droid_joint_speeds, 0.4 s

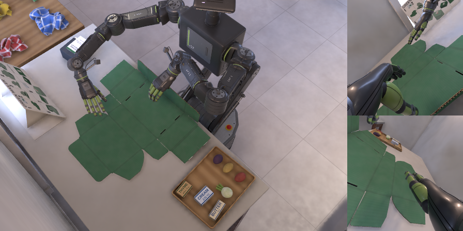R joints 78 39 -81 51 127 -68 -69, 599 -222 855, -3 20 -98, 31 93 18, 30, tips 55 104 74, 27 143 97, 4 154 102, -18 145 97, -40 122 85. L joints 105 21 -96 133 60 -90 105, 367 -1 949, 6 -1 -100, -98 16 -7, 88, tips 15 4 124, 21 -98 125, 4 -98 125, -12 -99 121, -28 -98 106. Torso joints 348. Base. Camera 1056 772 2506, -36 -35 -87, -71 70 1

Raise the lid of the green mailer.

[-0.10, 0.20, 0.08, 0.14, -0.02, 0.28, 0.05, 0.69, 0.000, 0.000, 0.000, 0.000, 0.000, 0.000, 0.000, 0.000, 0.000, 0.000, 0.000, 0.000, 0.000, 0.000, 0.000, -0.01, 0.79, -0.08, 0.12, -0.03, 0.73, -1.04, 0.08, 0.000, 0.000, 0.000, 0.000, 0.000, 0.000, 0.000, 0.000, 0.000, 0.000, 0.000, 0.000, 0.000, 0.000, 0.000, -0.002, 0.000, 0.000, 0.000]
